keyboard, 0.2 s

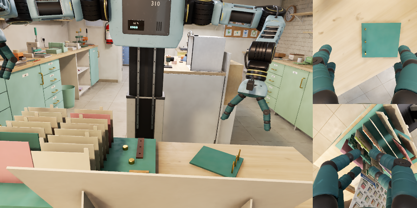R -430 139 578, 11 99 0, 64 -7 77, 13, tips 19 -14 131, 19 15 131, -19 15 131, -19 -15 131. L 302 270 636, -13 97 -21, -84 0 55, 112, tips 18 66 131, 19 -66 131, -19 -66 131, -19 66 131. Base. Camera 441, 1 33 94, 100 -4 0

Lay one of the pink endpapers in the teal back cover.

R> d9 f17 s18 q8 l1 thumb 0 -1 1 index 0 2 1 middle 0 2 1 ring 0 -2 1 L> d1 r2 k2 j1
